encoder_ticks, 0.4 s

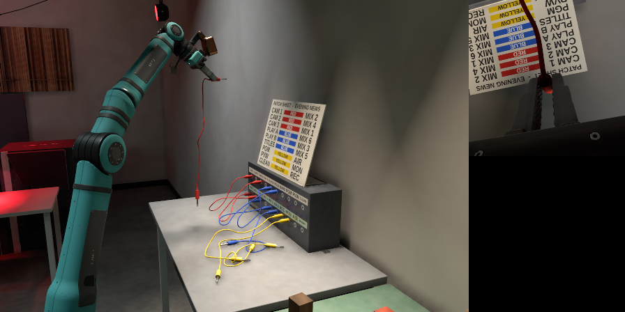R joints -59 15 38 -33 90 37, 544 558 609, 72 13 -68, -18 98 0, 13. Camera 386 -944 604, 15 97 -20, 99 -16 -1
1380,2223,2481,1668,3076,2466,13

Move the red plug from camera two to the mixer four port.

1283,2274,2504,1547,2995,2577,0
